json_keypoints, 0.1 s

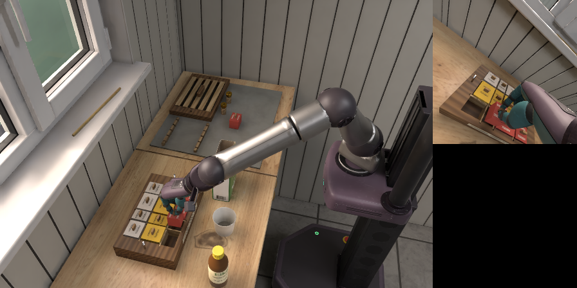R 593 371 129, 3 0 -100, 100 -3 3, 0, tips 15 38 124, 16 54 126, 6 45 63, -10 43 56, -22 42 51. Base. Camera 283 984 1052, 20 -70 -69, -96 -27 -1
{"arm": {"points": [588.9, 371.2, 248.8, 582.6, 371.7, 128.5, 602.6, 371.1, 129.1], "thumb": [14.8, 38.5, 124.3], "index": [16.2, 54.3, 125.8], "middle": [6.4, 44.8, 63.1], "ring": [-9.9, 43.1, 55.8], "little": [-22.0, 41.7, 50.7]}, "base": [0.0, 0.0, 0.000]}

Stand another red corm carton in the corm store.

{"arm": {"points": [587.5, 370.7, 241.7, 582.1, 371.5, 121.4, 602.1, 370.4, 122.2], "thumb": [15.9, 49.9, 120.3], "index": [18.2, 42.5, 120.8], "middle": [6.4, 44.9, 63.1], "ring": [-10.0, 43.3, 55.7], "little": [-21.4, 41.8, 51.3]}}
